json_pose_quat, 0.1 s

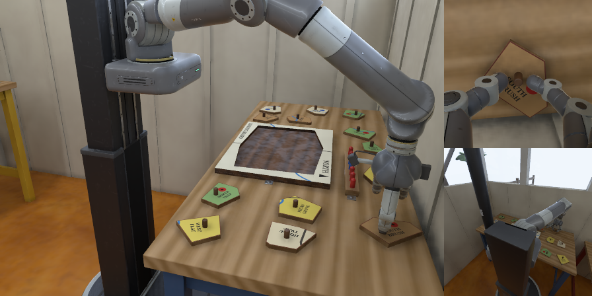R 741 -196 37, 0 0 -100, 16 99 0, 24, tips 0 -25 176, 30 121 160, 0 22 178, -30 121 160. Base. Camera 578 -990 517, -27 88 -39, 96 29 1
{"arm": {"position": [0.741, -0.196, 0.037], "rotation": [0.001, 0.082, 0.997, 0.000], "gripper": 0.024, "thumb": [0.000, -0.025, 0.176], "index": [0.030, 0.121, 0.160], "middle": [0.000, 0.022, 0.178], "ring": [-0.030, 0.121, 0.160]}, "base": [0.000, 0.000, 0.000]}

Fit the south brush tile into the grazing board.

{"arm": {"position": [0.741, -0.196, 0.034], "gripper": 0.026, "thumb": [0.000, -0.026, 0.176], "index": [0.030, 0.123, 0.158], "middle": [0.000, 0.023, 0.178], "ring": [-0.030, 0.125, 0.156]}}
